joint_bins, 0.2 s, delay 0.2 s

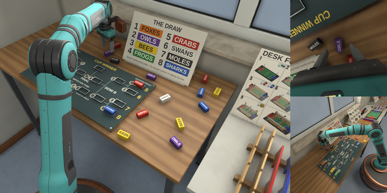R joints -39 25 78 0 77 38, 710 534 852, 0 0 -100, -2 100 0, 68. Camera 108 -400 1556, 49 51 -71, 72 -69 0

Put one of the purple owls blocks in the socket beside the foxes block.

128 128 130 128 126 129 97
